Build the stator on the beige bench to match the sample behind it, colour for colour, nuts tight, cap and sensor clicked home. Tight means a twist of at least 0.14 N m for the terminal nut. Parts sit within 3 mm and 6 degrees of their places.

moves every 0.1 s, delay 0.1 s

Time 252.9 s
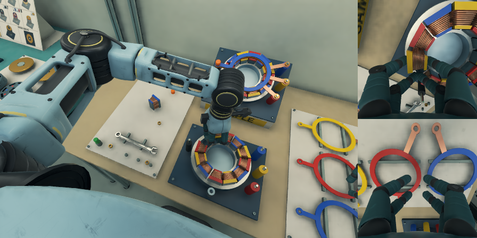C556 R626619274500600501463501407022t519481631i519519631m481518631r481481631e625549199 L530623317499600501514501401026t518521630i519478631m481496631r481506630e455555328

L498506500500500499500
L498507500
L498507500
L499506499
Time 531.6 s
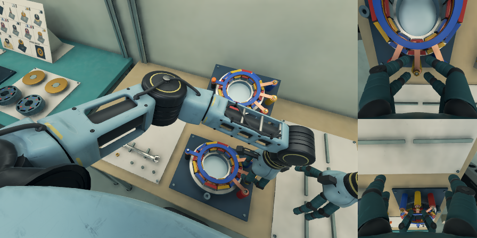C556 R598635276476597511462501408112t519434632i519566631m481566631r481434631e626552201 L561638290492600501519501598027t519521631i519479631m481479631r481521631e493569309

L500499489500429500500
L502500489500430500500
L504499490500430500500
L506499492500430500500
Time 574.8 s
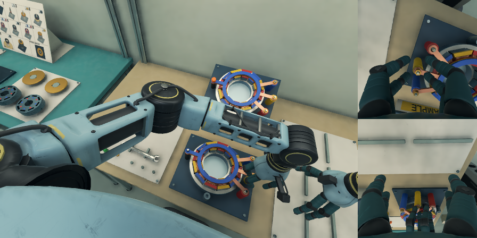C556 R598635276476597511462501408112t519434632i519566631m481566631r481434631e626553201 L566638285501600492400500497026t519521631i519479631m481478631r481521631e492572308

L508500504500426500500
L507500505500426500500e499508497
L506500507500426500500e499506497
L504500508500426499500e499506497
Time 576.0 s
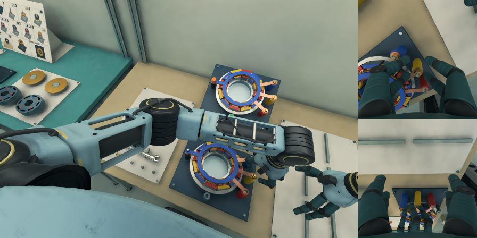C556 R598635276476597511462501408112t519434632i519566631m481566631r481434631e626552201 L569639293506600505563500423026t519521631i519479631m481478631r481521631e490582304

hold
L497501500500493500500
hold
hold
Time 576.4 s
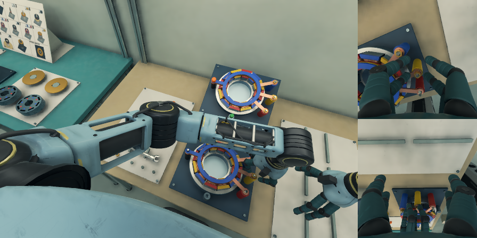C556 R598635276476597511462501408112t519434632i519566631m481566631r481434631e626552201 L569639293505600506573501431026t519521631i519479631m481478631r481521631e490583304

hold
Lt500495500i500504500m500504500r500495500
L499499499t500491500
Lt500496500i500504500m500504500
Lt500496500i500504500m500504500r500495500
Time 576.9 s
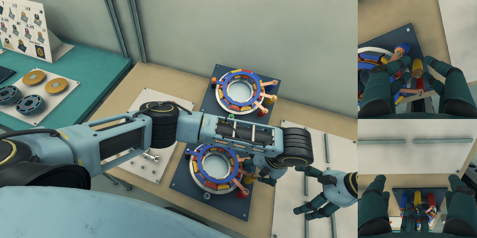C556 R598635276476597511462501408112t519434632i519566631m481566631r481434631e626552201 L569640293505600506573501431020t519517631i519481631m481481631r481518631e490583304

Lt500497500i500504500m500504500r500495500
Li500504500m500504500
Lt500499500i500502500m500502500r500498500
Lt500497499i500506498m500506498r500494498
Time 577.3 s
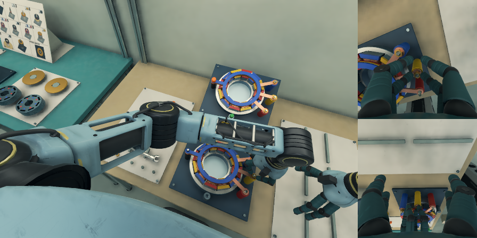C556 R598635276476597511462501408112t519434632i519566631m481566631r481434631e626552201 L569639293505600506573501431010t519512631i519486631m481485631r481513631e490583304

hold
Lt500497499i500506498m500506498r500493497
Lr500494498
hold
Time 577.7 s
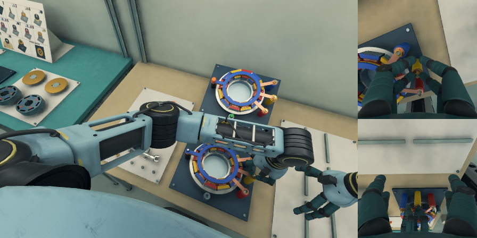C556 R598635276476597511462501408112t519434632i519566631m481566631r481434631e626552201 L569639293505600506573501431002t519510630i519491629m481487630r481512631e490583304

Lt500503501i500496502m500501501r500501500
hold
Lr500501500
Lt500501501r500499500
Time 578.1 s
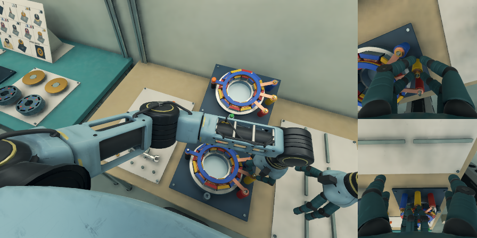C556 R598635276476597511462501408112t519434632i519566631m481566631r481434631e626552201 L569639293505600506573501431007t519512630i519489630m481487631r481513631e490583304

L499500499500505499500
L500500498500510499500e501495502
L500500498500517500500e501494503
L500500497500522500500m500502500r500498500
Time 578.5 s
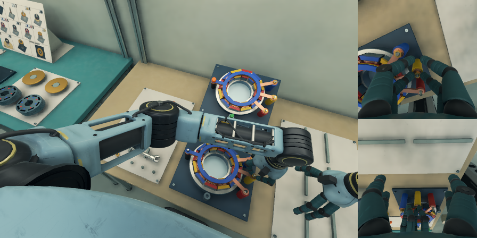C556 R598635276476597511462501408112t519434632i519566631m481566631r481434631e626552202 L569640293505600505567500426008t519513631i519488631m481487632r481513631e490582304

L501500497501525500500
L501500496500526500500
L501500496500527500500m500502499r500497500
L500501496500527500500
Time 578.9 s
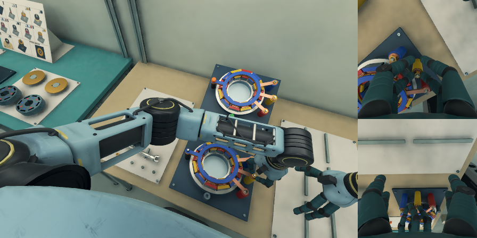C556 R598635276476597511462501408112t519434632i519566631m481566631r481434631e626552202 L570639292506600504544501410008t519513631i519488631m481487632r481513632e491581305

L500501496500527499500r500497499
L500501496500527499500
L500501496500527499500
L499501496500527500500m500503499r500496499
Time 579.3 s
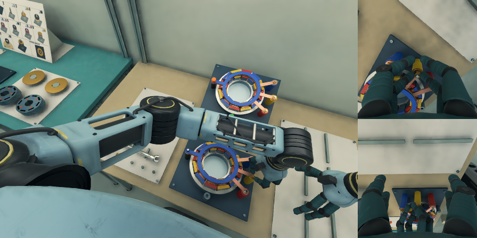C556 R598635276476597511462501408112t519434632i519566631m481566631r481434631e626552202 L570640291508600502520501402008t519513631i519488631m481487631r481513632e490580305

L499501496500526500500e502494502
L499501496500526500500
L498501496500527500500r500496498
L498500496500527500500m500503499
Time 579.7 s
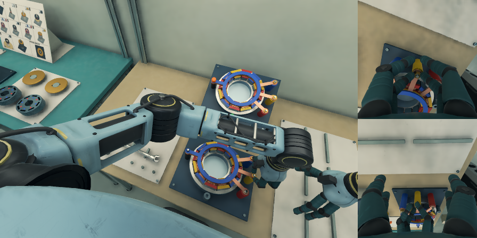C556 R598635276476597511462501408112t519434632i519566631m481566631r481434631e626552202 L570640289508600500488501401008t519513631i519488631m481487631r481513632e491578306

L497500496500527500500r500495498
L497500496500527499500
L497500495499527499500m500503499
L497500495499527500500r500494498
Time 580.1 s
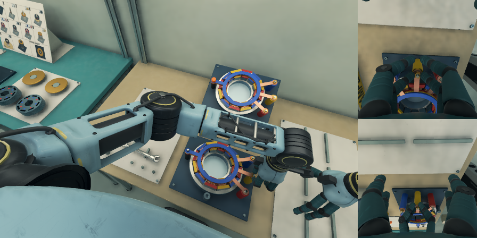C556 R598635276476597511462501408112t519434632i519566631m481566631r481434631e626552202 L570640288508600498459501409008t519513631i519488631m481487631r481514631e491578307

L497500496500527500500
L497500496500527500500m500504499
L496500496500527500500r500494498
L496500497500527500500e502494502
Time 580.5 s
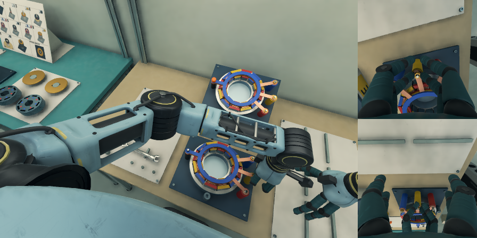C556 R598635276476597511462501408112t519434632i519566631m481566631r481434631e626552202 L570640287506600495435501424008t519513631i519488631m481487631r481513631e491577307

L495499497500527500500
L495499497500527500500
L495499497500526500500r500493498
L495499498500526500500
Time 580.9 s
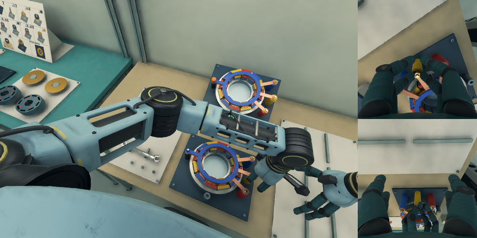C556 R598635276476597511462501408112t519434632i519566631m481566631r481434631e626552201 L568639286505600494416501446008t519513631i519488631m481487631r481513631e491575308

L495499498500527500500m500505499
L495499498499527500500
L495499499499527500500
L495499499500527500500
